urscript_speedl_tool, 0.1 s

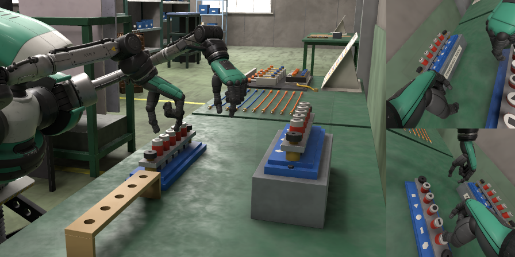R -64 289 1090, -1 100 -1, 92 1 38, 21, tips 15 22 124, 15 72 125, 7 44 68, -10 41 60, -22 40 54. L 87 274 1207, -1 100 0, -55 0 83, 22, tips 15 -21 124, 15 -73 125, 7 -44 74, -10 -40 66, -21 -39 60. Base. Camera 410, 0 26 97, 100 0 0

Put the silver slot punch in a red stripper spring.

speedl(in_tool([-0.117, -0.011, -0.013, 0.00, 0.00, 0.00]), a=5) # right
rq_move(196) # right
set_thumb([0.000, 0.000, 0.000]) # right
set_index([0.000, 0.000, 0.000]) # right
set_middle([0.008, 0.000, 0.012]) # right
set_ring([0.000, 0.000, 0.000]) # right
set_little([0.000, 0.000, 0.000]) # right
speedl(in_tool([0.000, 0.000, 0.000, 0.00, 0.00, 0.00]), a=5) # left
rq_move(197) # left
set_thumb([0.000, 0.000, 0.000]) # left
set_index([0.000, 0.000, 0.000]) # left
set_middle([0.000, 0.000, 0.000]) # left
set_ring([0.000, 0.000, 0.000]) # left
set_little([0.000, 0.000, 0.000]) # left
set_base([0.000, 0.000, 0.00])
